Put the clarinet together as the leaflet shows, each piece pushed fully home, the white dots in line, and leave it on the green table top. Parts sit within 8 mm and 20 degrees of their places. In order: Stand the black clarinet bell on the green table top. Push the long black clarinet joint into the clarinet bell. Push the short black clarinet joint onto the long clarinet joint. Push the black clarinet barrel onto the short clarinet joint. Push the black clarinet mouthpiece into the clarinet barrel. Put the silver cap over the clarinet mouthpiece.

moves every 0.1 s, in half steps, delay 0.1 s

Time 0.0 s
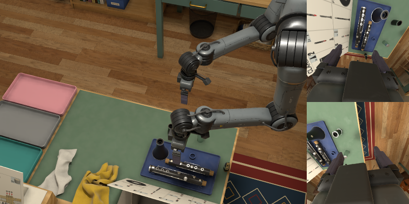C555 R529852505500600500531500595094e611787541 L516835422500600500532500595094e606790432

hold
B503503500
B511512500
B522523500
B532532500
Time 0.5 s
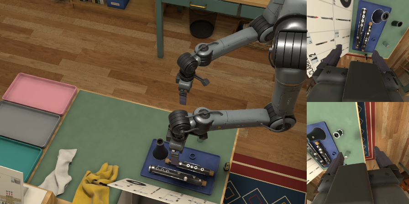C555 R524852502500600500531500595094e605787537 L511836419500600500532500595094e600790429

B538538499
B539540499
B537538500
B532532500
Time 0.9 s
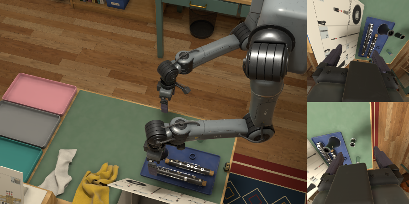C555 R502852491500600500531500595094e584787527 L489835408500600500532500595094e579790418

B523523499
B512512500
hold
hold
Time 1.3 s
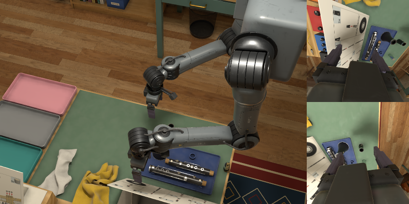C555 R493852486500600500531500595094e575787522 L481835403500600500532500595094e570790414

hold
hold
hold
hold
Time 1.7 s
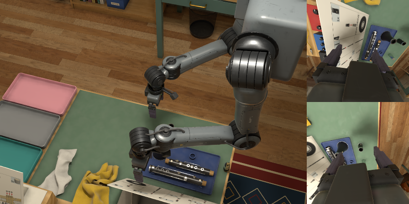C555 R494852487500600500531500595094e576787523 L481835404500600500532500595094e571790414

R511500528 L506516523500488500464
R521502556 L512532549500476500500
R529504581 L520542567500470500500
R527500590 L520542569500466500500
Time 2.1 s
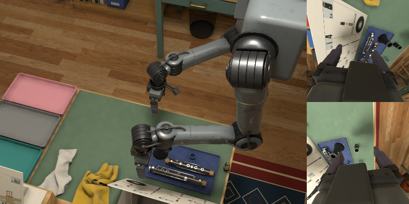C555 R497852497500600500531500595094e582789527 L484841413500600500517500599094e574790412

R529500596 L521542571500466500500
R532502597 L524546572502466499500
R532502597 L524546572503464501500
R532502597 L522544573501464502500
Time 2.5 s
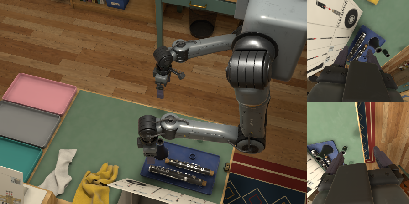C555 R504852519500600499531500595094e593791531 L489851429500600501490499599058e576789410

R534502596 L522544573500466500500
R534502596 L520544573500466500500
R534502596 L520544573500466500500
R530500593 L519542570502466499500
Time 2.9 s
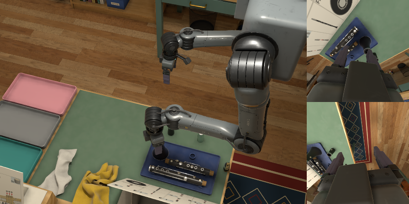C555 R512853540500600499531500595094e600791531 L494861445500600500464500593058e574790411

R524500574 L516538562502470499500
R517500551 L515530552500476500500
R508500525 L507516529501486502500
R502500508
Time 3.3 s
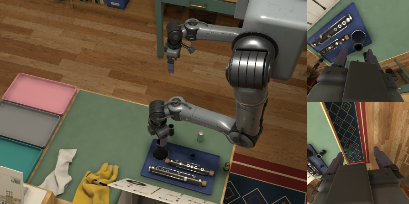C555 R516853552500600500531500595094e602791530 L496867456500600501448499585058e572790417

L501500497500500500500
hold
L500504500
L500520500
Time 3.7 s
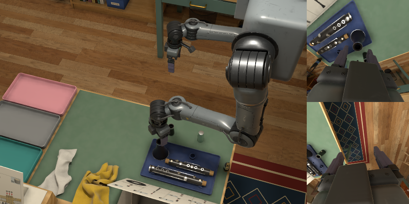C555 R516853552500600500531500595094e602791530 L497868455500600501448499585058e573790417

L500538500
L503550503
L501554502
L499546503
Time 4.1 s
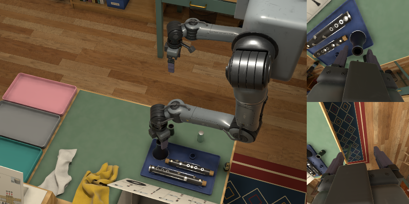C555 R516853552500600500531500595094e602791530 L497878456500600501448500585058e572790423

L498534501500500500460
L500520500500500500460
L499508498500500500460
hold
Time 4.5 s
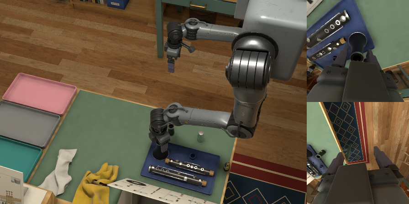C555 R516853552500600500531500595094e602791530 L497883456500600501448500585058e571790425

hold
L500500500500500500460
L500502500500500500463
hold
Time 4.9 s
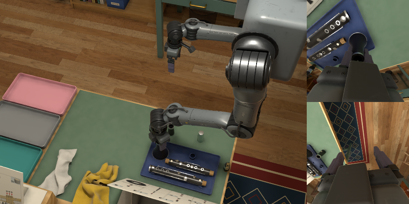C555 R516853552500600500531500595094e602791530 L497883456500600501448500585034e571790425

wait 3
L500486500
L500472500
L498462501
L497462499
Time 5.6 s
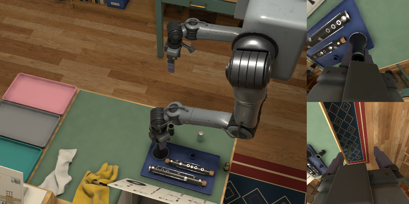C555 R516853552500600500531500595094e602791530 L497879456500600501448500585034e572790423

L500476500
hold
hold
hold
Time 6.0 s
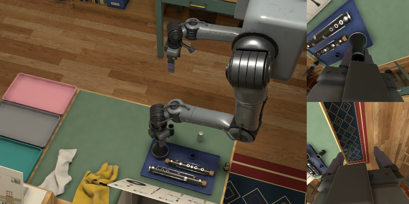C555 R516853552500600500531500595094e602791530 L497875456500600501448500585034e572790422

L489498504500516500500
L477498507500532500500
L473498507500538500500
L475498508500538500500
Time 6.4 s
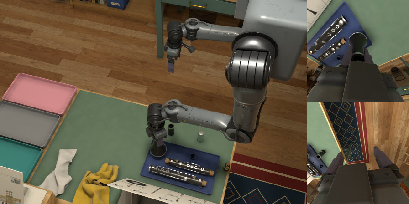C555 R516853552500600500531500595094e602791530 L493875457500600500465500594034e568790421

L475500508500538500500
L474500511503538501500
L473500509503538501500
L477500507500538500500
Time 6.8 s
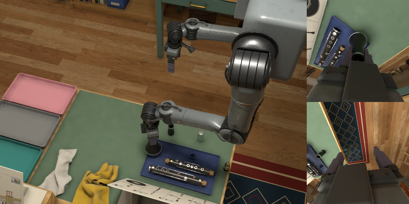C555 R516853552500600500531500595094e602791530 L487875459500600501494499600034e563791420

L475498508500538500500
L475498508500538500500
L475498506500538500500
L475498506500538500500
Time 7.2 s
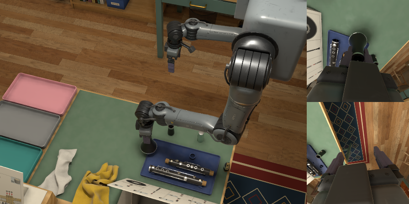C555 R516853552500600500531500595094e602791530 L482875460501600500523499597034e557791420

L475498508500536500500
L475498508500536500500
L475500508502538499500
L475502508502538499500
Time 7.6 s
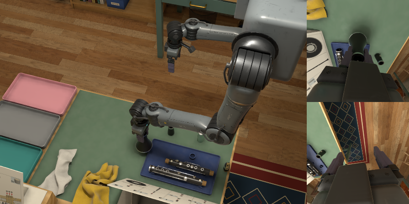C555 R516853552500600500531500595094e602791530 L476875462501600501550499587034e550790420

L475502508500538500500
L473500509500538500500
L473500509500538500500
L473502509500538500500
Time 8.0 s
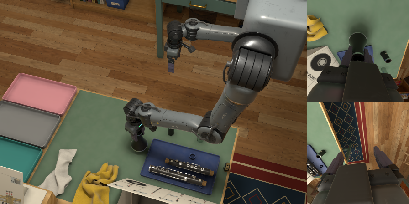C555 R516853552500600500531500595094e602791530 L470875464501600500573499569034e543789421

L475502508500538500500
L477504507500538500500
L483510506500538500500
L489518504500536500500
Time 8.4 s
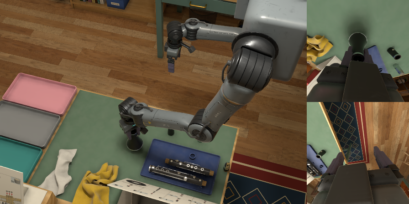C555 R516853552500600500531500595094e602791530 L465877466501600500590499544034e535787421

L494524502500534500500
L500526500500530500500
L501528497500518500500
L499526498
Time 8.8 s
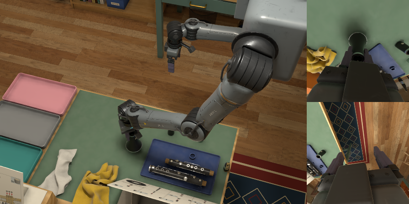C555 R516853552500600500531500595094e602791530 L465883466501600499597499525034e530785422

L500514500
hold
hold
hold
L498500501500502500524
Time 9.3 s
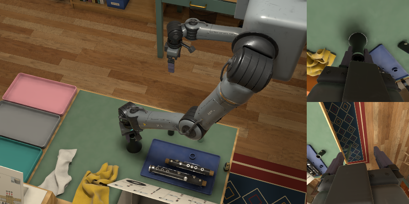C555 R516853552500600500531500595094e602791530 L465885466501600499597499524034e529784422

hold
L500500500
hold
hold
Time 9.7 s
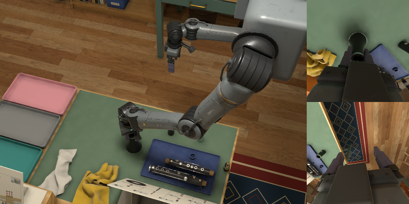C555 R516853552500600500531500595094e602791530 L465885466501600499597499524051e529784422

hold
L500494500
L500468500
L502442499500498500487
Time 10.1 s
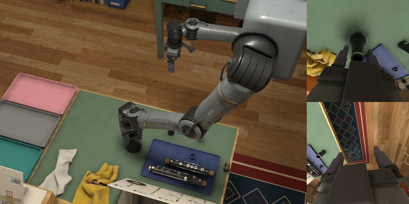C555 R516853552500600500531500595094e602791530 L465883466501600499597499524058e530785421

L517436486496488499500
L536446469491476497500
L555466455490468495500
L561486448487466494500
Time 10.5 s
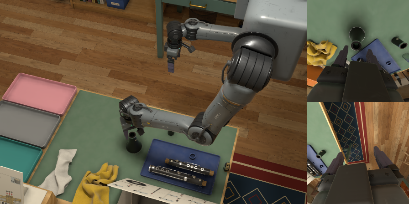C555 R516853552500600500531500595094e602791530 L470870461502600496594499535054e542789416

L566496445487466492500
L567498447489464493500
L569500448489464493500
L570504445489466491500
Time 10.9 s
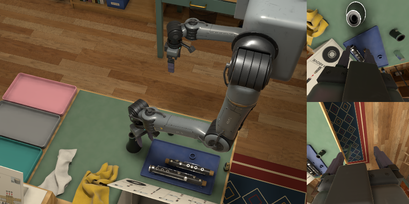C555 R516853552500600500531500595094e602791530 L484869450509599489581499559045e556791411

L567504447489466491500
L565504447491466490500
L564506450492466488500
L566506451492466488500
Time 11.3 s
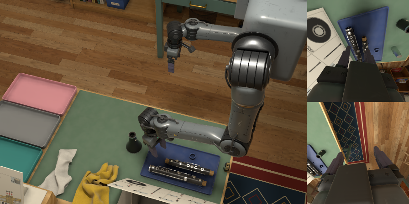C555 R516853552500600500531500595094e602791530 L499870438520597486563499578045e567790408

L566510451492464488500
L564518450492466490500
L554528459494470489500
L543532469495474491500
